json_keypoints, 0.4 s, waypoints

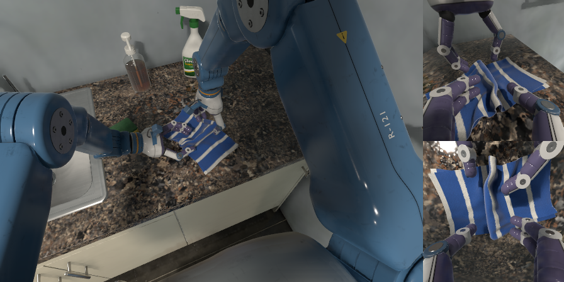R 577 -201 56, 3 0 -100, 95 31 3, 57, tips 0 -37 145, 12 37 147, -12 36 147. L 552 -120 41, -3 -93 -37, -98 10 -19, 45, tips 0 32 145, 12 -30 147, -12 -31 146. Camera 146 -27 631, 52 -22 -82, -38 -92 1
{"right": {"points": [573.2, -201.1, 176.1, 540.8, -212.5, 54.9, 613.8, -189.0, 57.4], "thumb": [0.0, -37.4, 145.3], "index": [11.5, 36.7, 146.6], "middle": [-11.5, 36.3, 146.6]}, "left": {"points": [555.1, -8.7, 86.4, 520.1, -116.5, 35.3, 583.7, -123.3, 47.6], "thumb": [0.0, 31.6, 145.2], "index": [11.5, -30.4, 146.6], "middle": [-11.5, -30.8, 146.3]}}

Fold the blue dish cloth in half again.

{"right": {"points": [574.5, -199.4, 149.8, 556.7, -207.3, 28.0, 609.8, -186.2, 32.3], "thumb": [0.0, -27.7, 144.3], "index": [11.5, 28.6, 146.1], "middle": [-11.5, 28.1, 146.1]}, "left": {"points": [553.5, -8.0, 72.5, 521.6, -116.1, 22.0, 578.5, -122.3, 32.9], "thumb": [0.0, 26.3, 144.7], "index": [11.5, -26.2, 146.1], "middle": [-11.5, -27.1, 146.0]}}
